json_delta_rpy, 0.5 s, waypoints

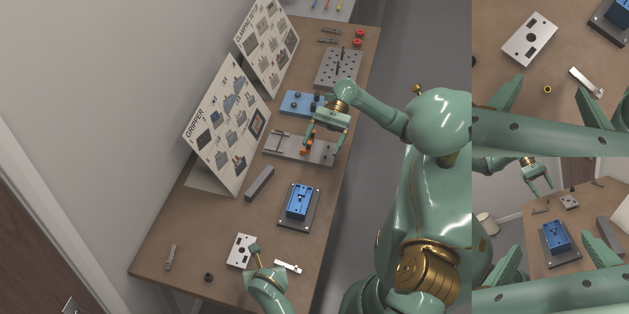R 375 -204 165, 17 91 -38, 98 -18 1, 90. L 438 208 68, 24 -54 -81, -91 -41 0, 80. Base. Camera 244 732 1219, 27 -59 -76, -94 -33 -7

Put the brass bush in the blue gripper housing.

{"right": {"position": {"x": 0.1, "y": -0.1, "z": -0.1}}, "left": {"position": {"x": 2.0, "y": -4.8, "z": -43.0}, "rotation": {"roll": 0.0, "pitch": 0.1, "yaw": 0.3}, "grip": 0.30}}
